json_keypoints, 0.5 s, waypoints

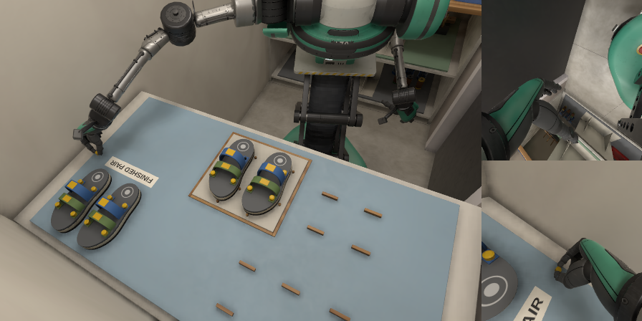R 493 -757 871, 16 -8 -98, -19 -98 5, 3, tips 15 33 124, 16 58 126, 6 44 65, -10 41 58, -21 41 53. L 12 275 653, -77 -19 -61, -25 -78 57, 96, tips 15 12 123, 21 -106 124, 4 -106 125, -13 -107 122, -28 -104 102. Base. Camera 969 -100 1596, -55 -19 -81, -18 98 -10
{"right": {"points": [473.8, -747.5, 988.8, 495.4, -746.2, 870.3, 491.2, -768.5, 871.4], "thumb": [14.8, 33.4, 124.4], "index": [15.8, 57.7, 125.6], "middle": [6.4, 44.4, 65.3], "ring": [-9.8, 41.2, 58.2], "little": [-21.5, 40.9, 52.6]}, "left": {"points": [103.8, 298.0, 726.1, -3.2, 229.5, 685.6, 26.4, 320.5, 619.9], "thumb": [15.1, 12.0, 123.1], "index": [21.1, -105.7, 124.2], "middle": [4.0, -106.2, 125.3], "ring": [-12.5, -106.9, 121.5], "little": [-28.1, -104.4, 102.2]}, "base": [0.0, 0.0, 0.000]}

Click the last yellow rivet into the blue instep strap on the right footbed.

{"right": {"points": [472.5, -739.5, 991.0, 493.9, -739.6, 872.5, 490.2, -759.2, 873.6], "thumb": [15.6, 39.4, 123.3], "index": [16.8, 52.5, 124.0], "middle": [6.4, 44.4, 66.4], "ring": [-10.6, 42.3, 58.7], "little": [-21.6, 39.9, 54.8]}, "left": {"points": [103.6, 298.1, 726.0, -3.3, 229.6, 685.5, 26.3, 320.6, 619.8]}, "base": [-0.1, 0.2, 0.000]}
